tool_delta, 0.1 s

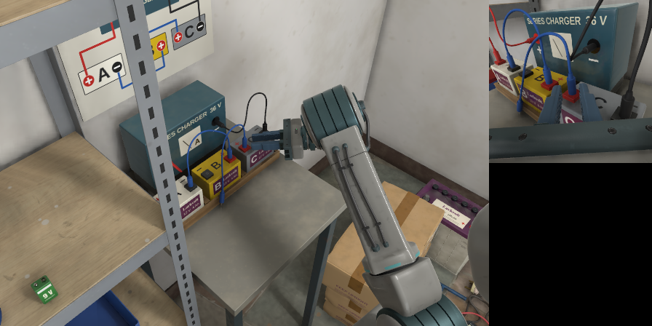R 26 793 849, -99 16 6, 6 1 100, 23. Base. Camera 907, 0 72 70, 100 1 0

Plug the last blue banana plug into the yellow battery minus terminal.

R496486487492500504500 B500500500
